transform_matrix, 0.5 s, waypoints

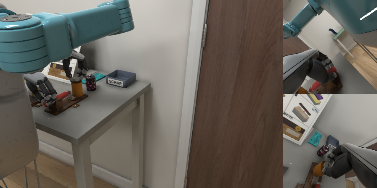R 459 3 891, 0 1 -100, 95 -31 -1, 19, tips 16 29 124, 24 62 125, 6 64 124. L 306 7 849, 0 -38 -92, 1 92 -38, 16, tips 15 -33 123, 23 -64 125, 6 -64 124. Base. Camera -216 -665 1277, 78 43 -45, 49 -87 1
right matrix: 0.314 0.949 -0.003 0.459 0.949 -0.314 0.013 0.003 0.011 -0.007 -1.000 0.891; gripper: 0.019; thumb: 0.016 0.029 0.124; index: 0.024 0.062 0.125; middle: 0.006 0.064 0.124
left matrix: -1.000 0.007 0.000 0.306 0.006 0.923 -0.384 0.007 -0.002 -0.384 -0.923 0.849; gripper: 0.016; thumb: 0.015 -0.033 0.123; index: 0.023 -0.064 0.125; middle: 0.006 -0.064 0.124
base: 0.000 0.000 0.000

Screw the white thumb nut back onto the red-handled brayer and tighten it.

right matrix: 0.440 0.898 0.002 0.459 0.898 -0.440 0.007 0.003 0.007 -0.001 -1.000 0.890; gripper: 0.025; thumb: 0.016 0.027 0.124; index: 0.024 0.064 0.125; middle: 0.006 0.068 0.125
left matrix: -1.000 0.007 0.000 0.306 0.006 0.922 -0.387 0.007 -0.002 -0.387 -0.922 0.848; gripper: 0.001; thumb: 0.016 -0.051 0.117; index: 0.022 -0.052 0.121; middle: 0.006 -0.055 0.120
